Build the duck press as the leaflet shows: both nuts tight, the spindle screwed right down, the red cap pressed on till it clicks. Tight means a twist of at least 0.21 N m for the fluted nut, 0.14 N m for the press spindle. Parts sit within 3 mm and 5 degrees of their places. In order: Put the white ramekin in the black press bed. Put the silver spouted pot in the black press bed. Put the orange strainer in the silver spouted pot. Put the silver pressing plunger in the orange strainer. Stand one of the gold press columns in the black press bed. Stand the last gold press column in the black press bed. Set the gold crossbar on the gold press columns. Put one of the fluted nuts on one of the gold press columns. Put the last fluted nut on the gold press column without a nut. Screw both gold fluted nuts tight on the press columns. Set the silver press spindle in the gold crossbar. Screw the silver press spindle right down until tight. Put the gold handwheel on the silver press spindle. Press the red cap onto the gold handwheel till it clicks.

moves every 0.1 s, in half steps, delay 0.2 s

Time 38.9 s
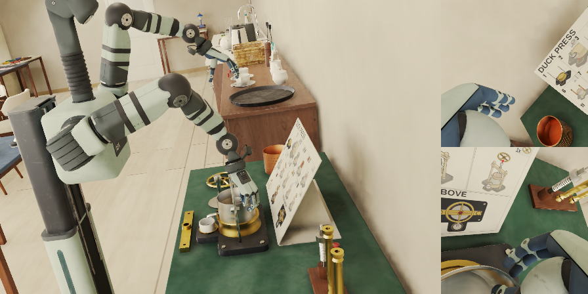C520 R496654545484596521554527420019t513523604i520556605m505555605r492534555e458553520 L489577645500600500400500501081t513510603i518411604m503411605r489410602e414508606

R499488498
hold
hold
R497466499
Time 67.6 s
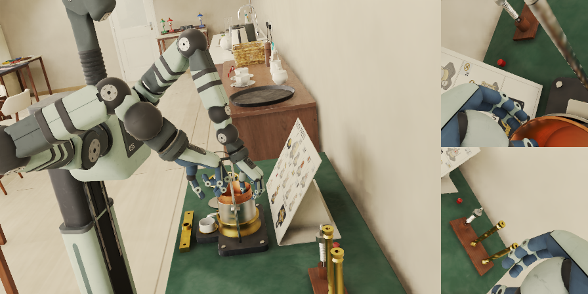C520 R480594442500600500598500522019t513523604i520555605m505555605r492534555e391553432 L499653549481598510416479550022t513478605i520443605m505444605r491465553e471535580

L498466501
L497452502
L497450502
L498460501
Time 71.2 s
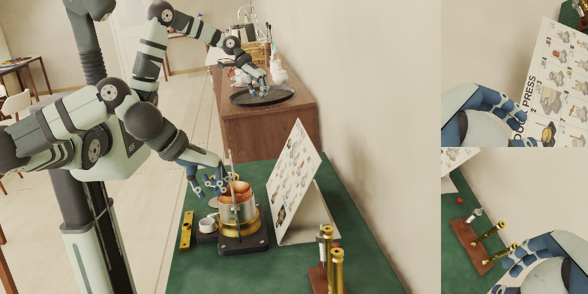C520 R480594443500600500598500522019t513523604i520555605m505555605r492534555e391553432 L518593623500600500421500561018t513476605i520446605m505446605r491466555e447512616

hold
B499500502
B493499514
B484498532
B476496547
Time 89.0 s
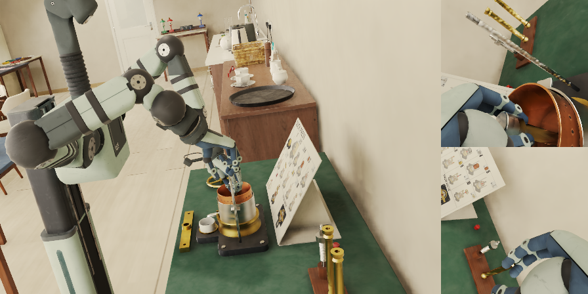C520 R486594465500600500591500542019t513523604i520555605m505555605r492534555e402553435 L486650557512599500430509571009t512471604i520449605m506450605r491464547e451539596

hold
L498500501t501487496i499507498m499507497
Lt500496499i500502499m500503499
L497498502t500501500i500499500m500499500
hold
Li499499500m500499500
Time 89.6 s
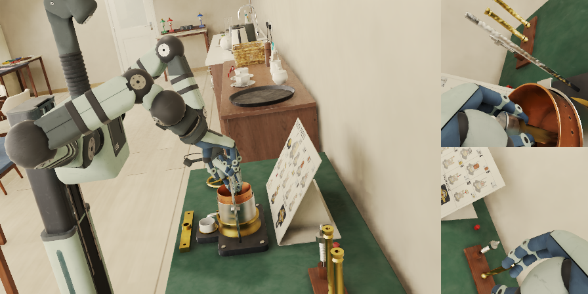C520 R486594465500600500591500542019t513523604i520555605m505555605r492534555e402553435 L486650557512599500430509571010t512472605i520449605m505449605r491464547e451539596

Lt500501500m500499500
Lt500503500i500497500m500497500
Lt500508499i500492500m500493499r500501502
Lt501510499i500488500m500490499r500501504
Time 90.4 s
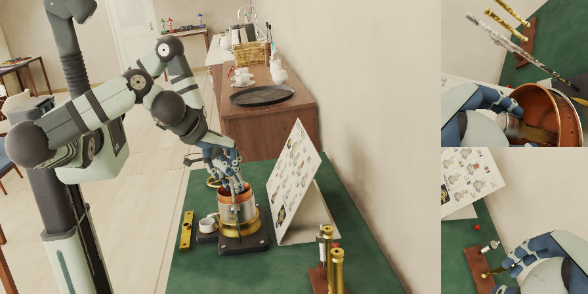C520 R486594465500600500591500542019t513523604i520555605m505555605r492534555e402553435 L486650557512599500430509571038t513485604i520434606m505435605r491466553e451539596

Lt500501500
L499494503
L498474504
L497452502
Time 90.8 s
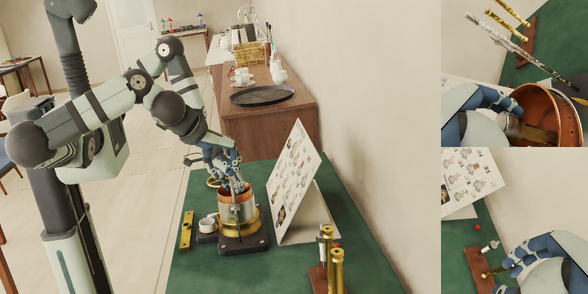C520 R486594465500600500591500542019t513523604i520555605m505555605r492534555e402553435 L486650557512599500430508571039t513486604i520435606m505435605r491466555e451538596

L497442502
L497446502
L497466502
hold
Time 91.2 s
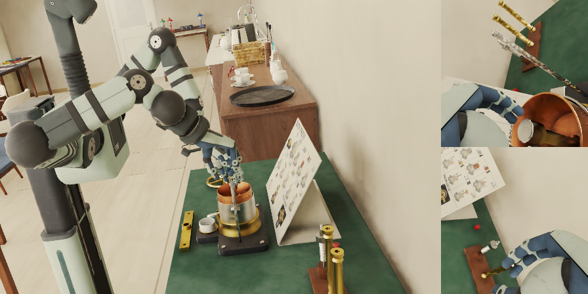C520 R486594465500600500591500542019t513523604i520555605m505555605r492534555e402553435 L486639557512599500430509571039t512486604i520435606m505435605r491466556e444529598

hold
hold
hold
hold
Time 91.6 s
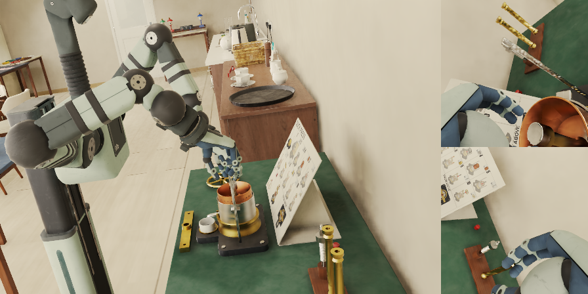C520 R487594465500600500591500542019t513523604i520555605m505555605r492534555e402553435 L486638557512599500430508571039t512486604i520435606m505435605r491466556e443528598

R522504504t500496500i500504500m500504500 L498470518500496500500
R552514505500498500500t500492500i500508500m500508500 L499442537501492502500
R572522502t500490500i500510500m500511500 L501430558499490503500
R584528496499496498500t500491500i500509500m500509500e571484529 L501424572501490504500
R588530491 L500424578501490504500
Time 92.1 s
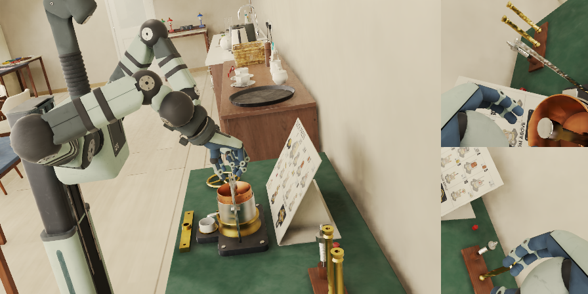C520 R497597464499600500590501543033t512517605i520562605m505562605r492534555e409548439 L486627564511599500427508568039t512486604i520435606m505435605r491466556e436521604

R585532486501498497500 L498428579498488504500
R584536484501496497500 L495436581499488506500
R582542482 L495442585501488504500
R580548486499498498500 L498448589501488504500
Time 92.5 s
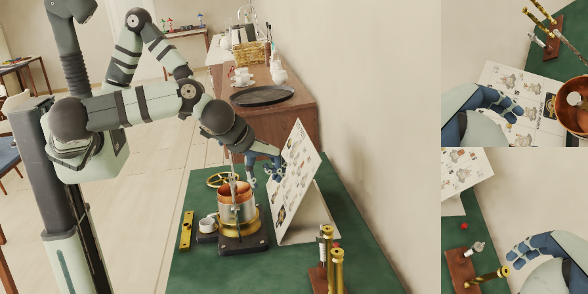C520 R514604462500600500589500545044t512511604i520568605m505568605r492534555e427548447 L486613579508600500422506562039t512486604i520435606m505435605r491466556e422512619

R574552491499498498500 L499452590501490504500e450496561
R553544495499498498500 L499462573499492503500e464522607
R534534501499498498500 L497474553499494503500e481550639
R527528504 L498478547501494502500e491564625
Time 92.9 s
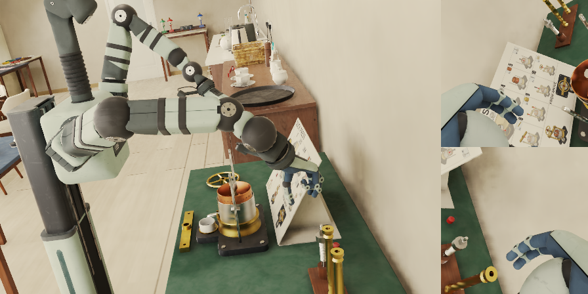C520 R531615459499600500588501547044t512511605i520568605m505568605r492534555e443555457 L486602598505600501417503555039t512486604i520435606m505435605r491466556e410512636

R524526503 L499478544501494502500e494560591
R523534501501498497500 L499476559499492503500e491568586
R519542504 L500472582499490503500e486584589
R513534505 L498472600499488503500e485588578
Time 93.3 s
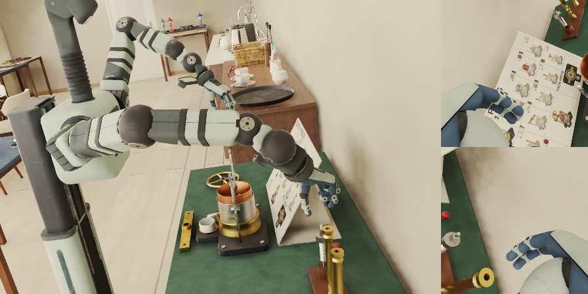C520 R538622460500600500588500548044t512511605i520568605m505568605r492534555e449563462 L486597609503600501414502551039t512486604i520435606m505435605r491466556e407527660

R503512505500500500500 L496476604501488504500e488576557
L495482603501490504500e492566542
L497490602e493558532
L498500589e496546522
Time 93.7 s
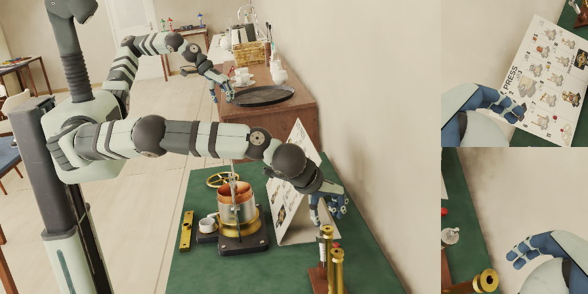C520 R541628460500600500587500549044t512511605i520568605m505568605r492534555e452567464 L485592633500600499410500543039t512486604i520435606m505435605r491466556e403546675

L499510569e501540516
L497512546e505530511
L498504518
hold
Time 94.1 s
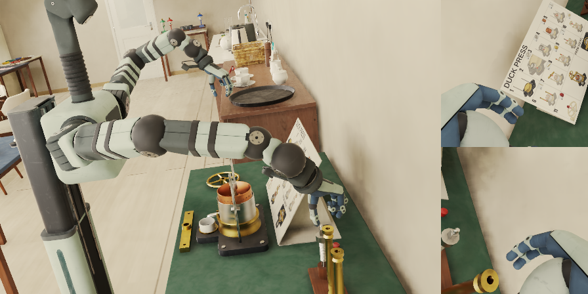C520 R541628460500600500587500549044t512511605i520568605m505568605r492534555e452567464 L485593648500600499410500543039t512486604i520435606m505435605r491466556e402556680

hold
hold
hold
L497500499
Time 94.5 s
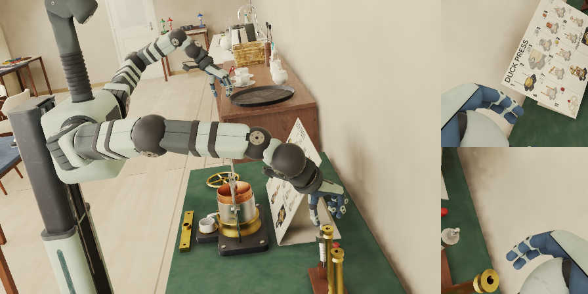C520 R541628460500600500587500549044t512511605i520568605m505568605r492534555e452567464 L485593649500600500410500543039t512486604i520435606m505435605r491466556e402556680

R497498502 L498500497
hold
hold
R496500501
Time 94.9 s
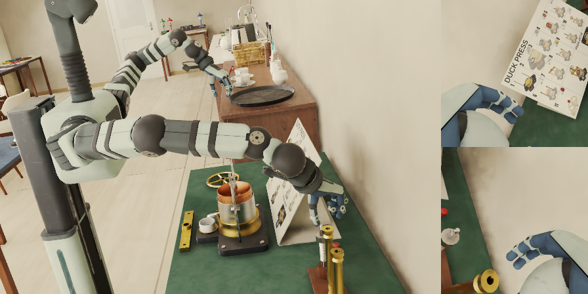C520 R541628460500600500587500549044t512511605i520568605m505568605r492534555e452567464 L485593649500600500410500543039t512486604i520435606m505435605r491466556e402556680

R497514502
R496530505
R496534505
R497530502
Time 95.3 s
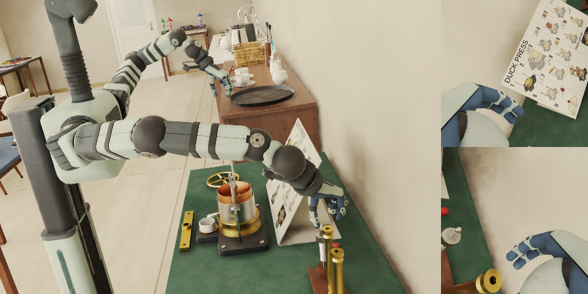C520 R541631461500600500587500549044t512511605i520568605m505568605r492534555e452568464 L485593649500600500410500543039t512486604i520435606m505435605r491466556e402556680

R498528501
R497526502
R496516501
hold
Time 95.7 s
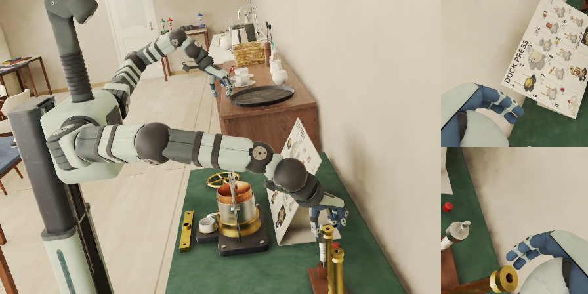C520 R541639461500600500587500549044t512511605i520568605m505568605r492534555e453572464 L485593649500600500410500543039t512486604i520435606m505435605r491466556e402556680

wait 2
Rt500504500i500496500m500497500
Rt500506500i500495500m500495500
hold
Rt500505500i500496500m500496500
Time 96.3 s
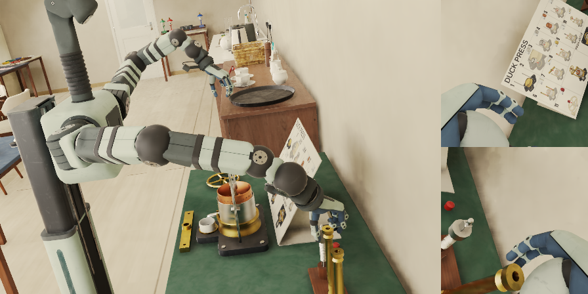C520 R541639461500600500587500549038t512514605i520565605m505565605r492534555e453573464 L485593649500600500410500543039t512486604i520435606m505435605r491466556e402556680

Rt500504500i500496500m500496500
Rt500504500i500496500m500496500
Rt500504500i500496500m500496500
Rt500504500i500496500m500496500
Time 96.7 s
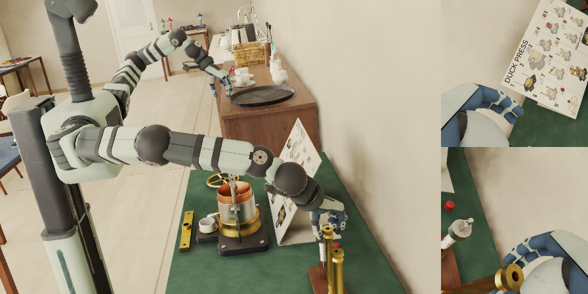C520 R541639461500600500587500549028t513519605i520560605m505560605r492534555e453573464 L485593649500600500410500543039t512486604i520435606m505435605r491466556e402556680

Rt500505500i500496500m500496500
Rt500505500i500496500m500496500
Rt500505500i500496500m500496500
Rt500500499i500496500m500496500
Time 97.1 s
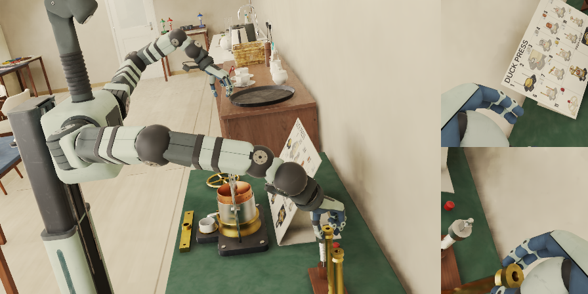C520 R541639461500600500587500549018t513524605i520555605m505555605r492534555e453573464 L485593649500600500410500543039t512486604i520435606m505435605r491466556e402556680

Ri500496500m500501500
Rt500504499i499500500m500499500
Rt501510498i499499499m500498499r500500499
Rt501513497i499498499m500495498r500500497
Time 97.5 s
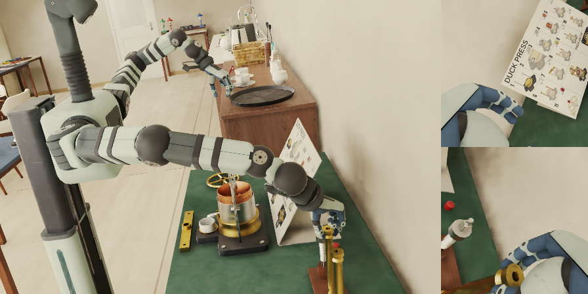C520 R541639461500600500587500549017t513523604i520552605m505554605r492534555e453573464 L485593649500600500410500543039t512486604i520435606m505435605r491466556e402556680

Rt501509498m500496498
R498494501i500496499m500495498
R497488502r500500498
R497476502t500508498r500500498
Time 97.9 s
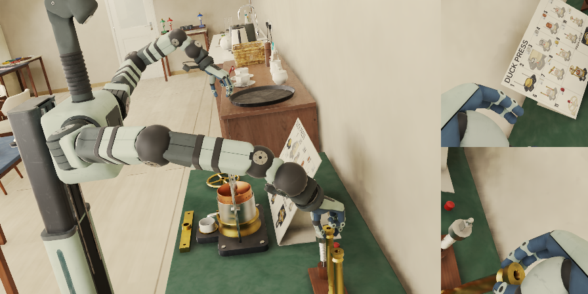C520 R541639461500600500587500549015t513527604i520553605m505554605r492534553e453573464 L485593649500600500410500543039t512486604i520435606m505435605r491466556e402556680

R496462501t500510498i499496499m500494498r500500498
R494458502t500511497i499495499m500493498r500500498
R494454502t500512496i499494498m500493497r500500498
R495452503r500501498
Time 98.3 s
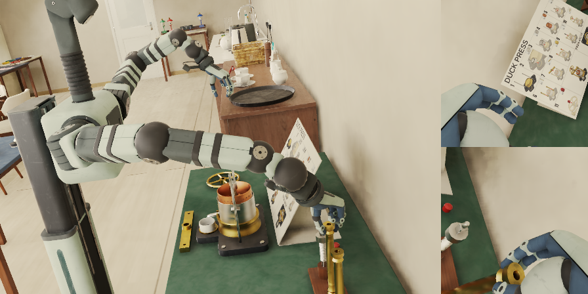C520 R541633461500600500587500549014t513527605i520553605m505554605r492534550e452569464 L485593649500600500410500543039t512486604i520435606m505435605r491466556e402556680

R497456502
R496466501r500501499
R496480501
hold
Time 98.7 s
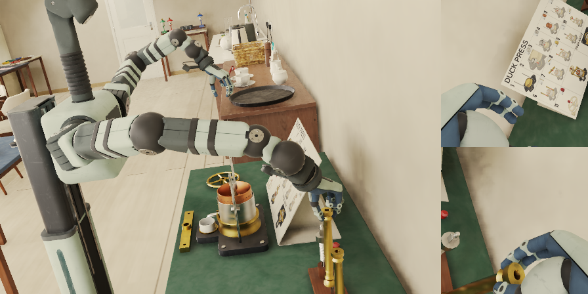C520 R541625461500600500587500549013t513527604i520552605m506554605r492535548e451564464 L485593649500600500410500543039t512486604i520435606m505435605r491466556e402556680

Rt501511497i499496499m499493497r500501499
hold
R487488513
R472474536
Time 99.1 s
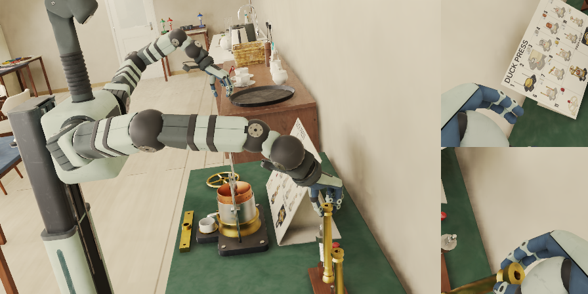C520 R541624461500600500587500549013t513527604i520552605m505554605r492536547e451564464 L485593649500600500410500543039t512486604i520435606m505435605r491466556e402556680

R459460557
R452452572e464458476 L494498502
R448450579
R448450584
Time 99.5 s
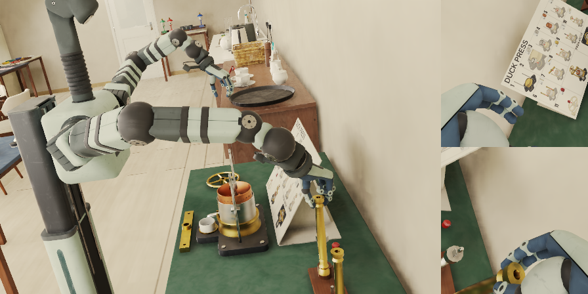C520 R535619471500600500587500549013t513527604i520552605m505554605r492536547e443554458 L485593649500600500410500543039t512486604i520435606m505435605r491466556e402556680

R452450582
R453450580
R453450580
R452450582500500500500
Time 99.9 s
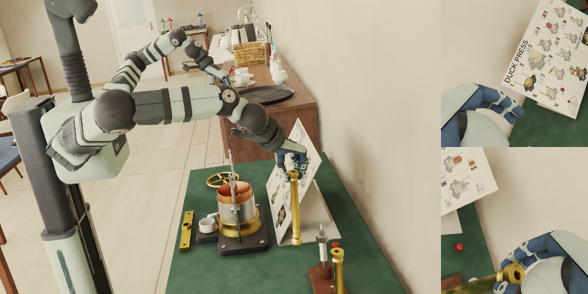C520 R524609489500600500587500549013t513527604i520552605m505554605r492536547e436546456 L485593649500600500410500543039t512486604i520435606m505435605r491466556e402556680

R451450584501500497500
R455452587
R457450585501500497500e501472526
R455450587501500494500
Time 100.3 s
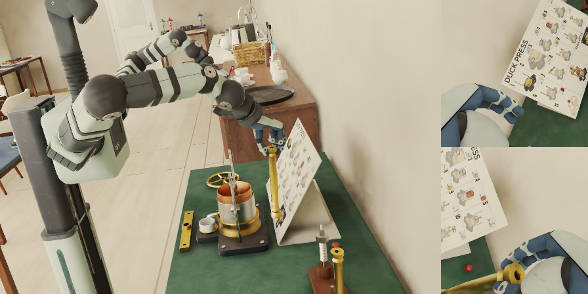C520 R514598507502600500587498549013t513527604i520552605m505554605r492536547e433538459 L485593649500600500410500543039t512486604i520435606m505435605r491466556e402556680

R455452587
R458452587501498497500
R461452588
R462454586
